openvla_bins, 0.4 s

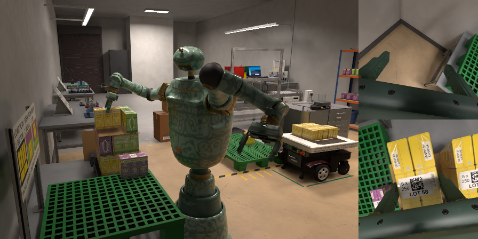R -480 -65 1766, -31 95 8, -38 -20 90, 75. L 268 120 943, -51 76 -40, -74 -15 66, 110. Base. Camera 838, 0 -98 -22

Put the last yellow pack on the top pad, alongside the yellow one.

127 127 134 128 128 128 145 128 128 128 128 128 128 255 128 128 128
